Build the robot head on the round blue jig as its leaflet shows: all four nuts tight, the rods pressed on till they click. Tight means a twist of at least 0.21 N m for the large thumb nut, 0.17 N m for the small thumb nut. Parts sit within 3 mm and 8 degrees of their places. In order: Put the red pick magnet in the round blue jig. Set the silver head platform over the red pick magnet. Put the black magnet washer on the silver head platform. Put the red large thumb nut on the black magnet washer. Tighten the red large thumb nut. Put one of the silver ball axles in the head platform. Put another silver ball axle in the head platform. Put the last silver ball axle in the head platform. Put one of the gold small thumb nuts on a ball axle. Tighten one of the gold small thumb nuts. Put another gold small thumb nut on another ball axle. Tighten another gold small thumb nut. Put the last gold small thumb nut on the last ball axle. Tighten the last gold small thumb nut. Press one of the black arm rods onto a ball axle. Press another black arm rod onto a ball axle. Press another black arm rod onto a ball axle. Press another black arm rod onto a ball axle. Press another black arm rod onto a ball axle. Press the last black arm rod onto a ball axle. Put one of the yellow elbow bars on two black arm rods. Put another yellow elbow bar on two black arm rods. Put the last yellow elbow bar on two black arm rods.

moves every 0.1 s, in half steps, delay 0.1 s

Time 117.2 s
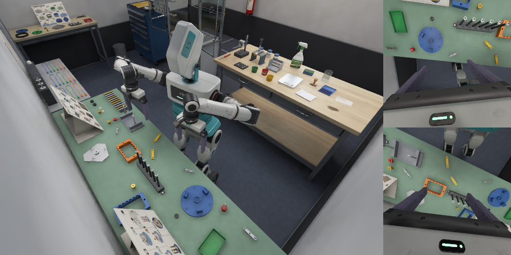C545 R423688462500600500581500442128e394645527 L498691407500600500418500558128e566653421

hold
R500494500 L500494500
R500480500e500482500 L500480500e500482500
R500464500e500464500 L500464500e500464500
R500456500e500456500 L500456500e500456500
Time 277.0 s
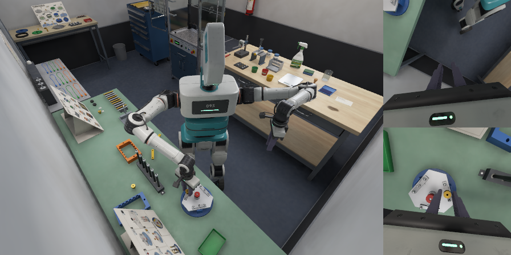C545 R493753376500600500416500554034e433659413 L602707417500600500518500598028e654654469

R500500500498396499500
R500500500498396499500
R500500500500396500500
R500500500500398500500e497504500
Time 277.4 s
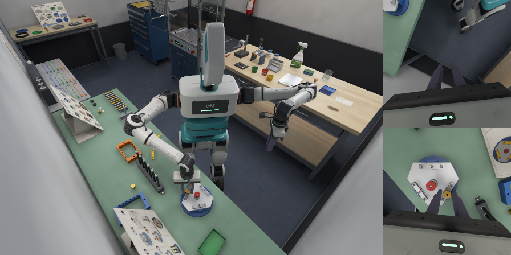C545 R493753376500600500403500478034e432662413 L602707417500600500518500598028e654654469

R500502500500398500500
R500500500500396500500
R500500500500396500500
R500500500500398500500
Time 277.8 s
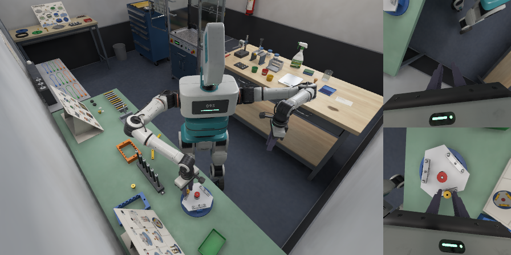C545 R493753376500600500447500415034e431663413 L602707417500600500518500598028e654654469

R500500500500398500500
R500500500500398500500e501506498
R500500500500396500500
R500500500500396500500
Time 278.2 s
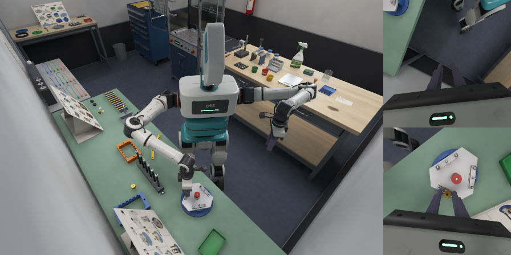C545 R493753376500600500521500402034e430665413 L602707417500600500518500598028e654654469

R500500500500396500500
R500500500500398500500e500500500
R500500500500398500500
R501500498500404500467
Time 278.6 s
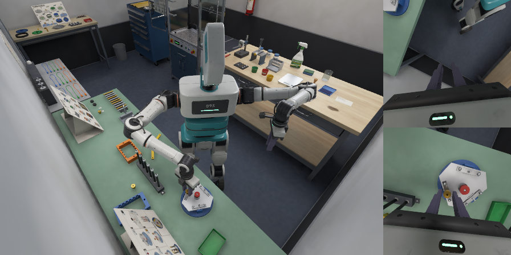C545 R493753376500600500584499446034e430666413 L602707417500600500518500598028e654654469

R500502500502438501500
R500500500500484500500
R500500500500540500500
R500500500500582500500
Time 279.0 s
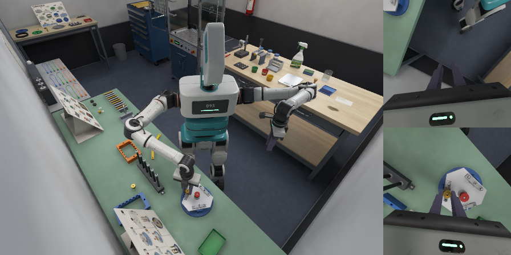C545 R493753376500600500591500458024e430667413 L602707417500600500518500598028e654654469

R500500500500600500500e502488501
R500500500500602500500
R500500500500602500500
R500500500500602500500
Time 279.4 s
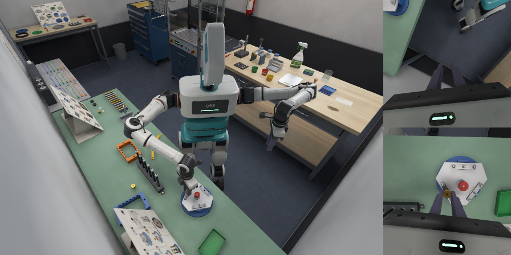C545 R493753376500600500537500407024e430665413 L602707417500600500518500598028e654654469

R500500500500602500500
R501498498500602500500e506488499
R501498498500602500500
R501498498500602500500
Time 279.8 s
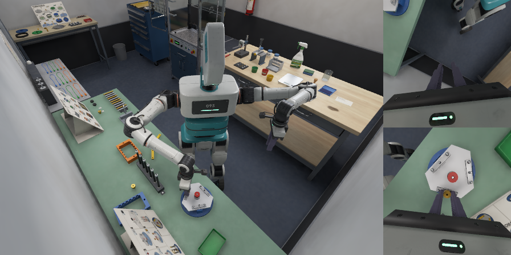C545 R493754376500600500461500408024e431664413 L602707417500600500518500598028e654654469

R501498498500602500500
R501498498500602500500
R501498498500602500500e507486500
R501498498500602500500
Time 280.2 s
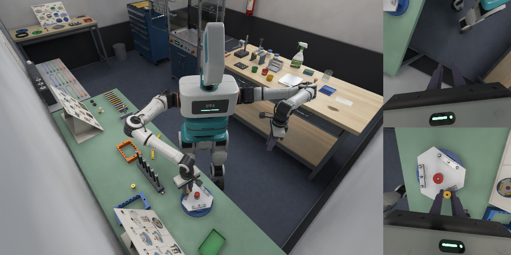C545 R493754376500600500408500461024e432662413 L602707417500600500518500598028e654654469

R501498498500604500500
R501498498500604500500
R501498498500604500500
R500498500500598500500e507484500
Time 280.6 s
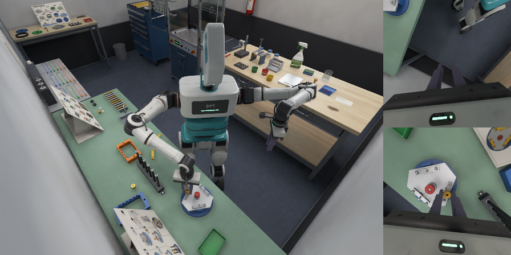C545 R493753376500600500407500536024e433660413 L602707417500600500518500598028e654654469

R502498501500560500500
R502500501500522500500
hold
hold
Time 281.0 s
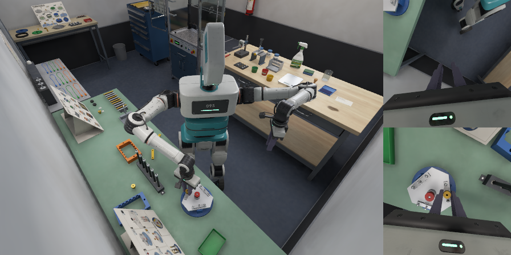C545 R493753376500600500419500559024e433658413 L602707417500600500518500598028e654654469

R500500500500502500515
R500500500500502500513
hold
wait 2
R500500500
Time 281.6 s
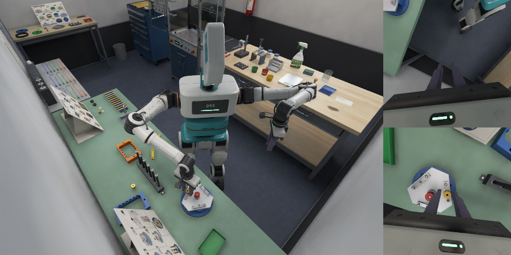C545 R493753376500600500420500559037e433658413 L602707417500600500518500598028e654654469

hold
hold
R497472498500496500500
R488446496500488500500
R455446484500468500500
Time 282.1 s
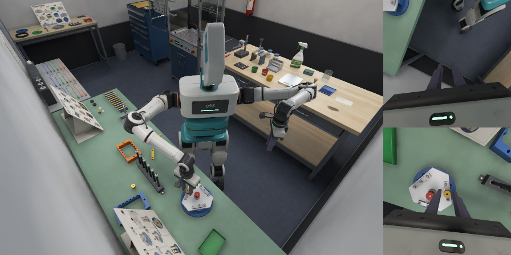C545 R492748376500600500417500556037e432656414 L602707417500600500518500598028e654654469

R420464471500448500500
R401486463500434500500
R398502463500426500500
R399512469502422501500
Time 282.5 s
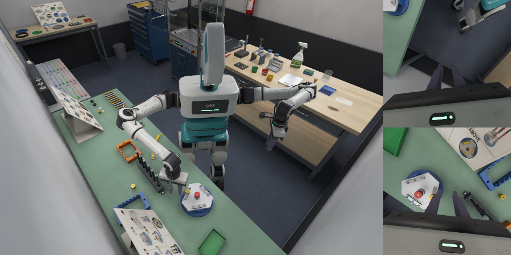C545 R472743369501600500401501513037e420659420 L602707417500600500518500598028e654654469

R399514476502420501500
R401516490500418500500e458514531
R400516504499418502500
R404514520497418500500
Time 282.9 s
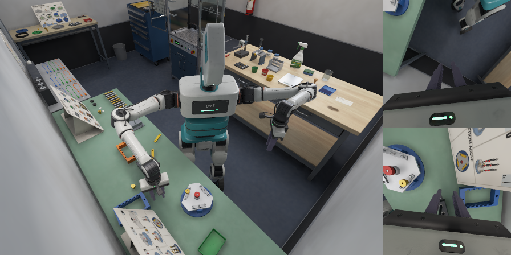C545 R450746366500600500411500454037e410663427 L602707417500600500518500598028e654655469

R408516535500418500500
R412516547500418500500
R418514559500420500500
R421516568500424500500
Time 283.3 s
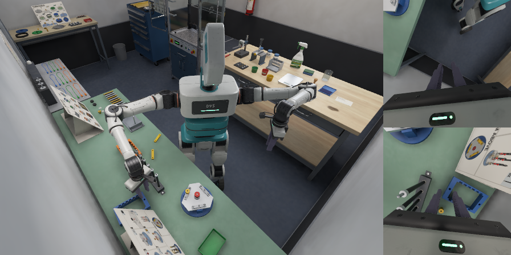C545 R431750376501600500454500411037e397668442 L602707417500600500518500598028e654654469

R425520569500428503500
R433524562502440501500
R445526552502454501500
R463528535502468501500
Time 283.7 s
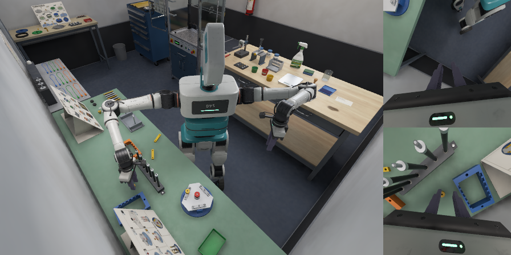C545 R415756390500600500501500400037e389673458 L602707417500600500518500598028e654655469

R480526520502480501500
R491516509
R499506502500498500500
R500500500
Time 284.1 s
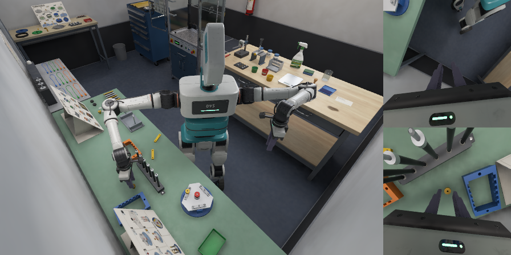C545 R413759392500600500508500400037e388675461 L602707417500600500518500598028e654654469

hold
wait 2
R500518497
R500536497
R500538500e507496487
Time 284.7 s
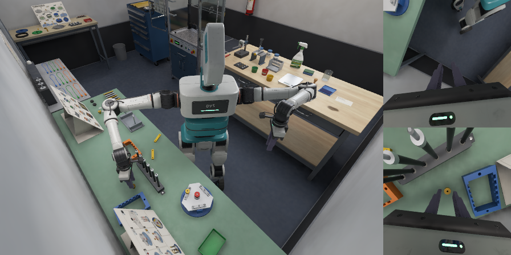C545 R413761392500600500507500400037e389675460 L602707417500600500518500598028e654654469

R500528500
R501514498
hold
R500500500
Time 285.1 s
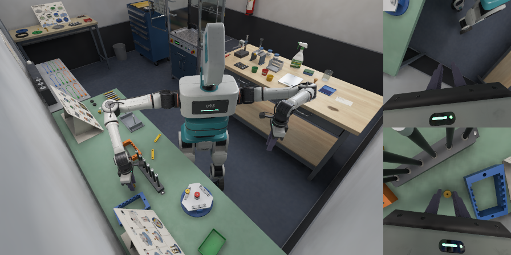C545 R413766392500600500507500400037e389674458 L602707417500600500518500598028e654654469

R500500500500500500463
hold
hold
hold
hold
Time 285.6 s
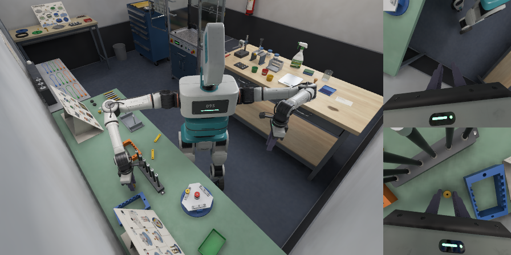C545 R413766392500600500507500400024e389674458 L602707417500600500518500598028e654654469

hold
R500496500
R500480500
R500460500
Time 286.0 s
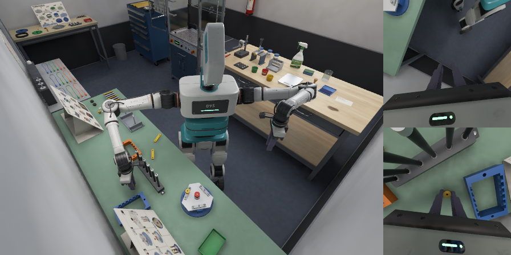C545 R413763392500600500507500400024e389674459 L602707417500600500518500598028e654654469

R500442500
R500434500
R500442500
R500456500
